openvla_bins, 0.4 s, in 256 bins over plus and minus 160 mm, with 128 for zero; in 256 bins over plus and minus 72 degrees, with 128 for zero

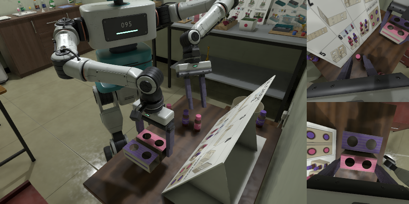R 6 148 702, 6 80 59, -78 -33 53, 111. L 173 14 786, 13 99 6, -98 13 -11, 42. Camera 582, -5 -82 -58

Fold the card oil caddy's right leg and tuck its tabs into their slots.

128 131 130 128 128 128 201 129 131 128 128 128 128 83
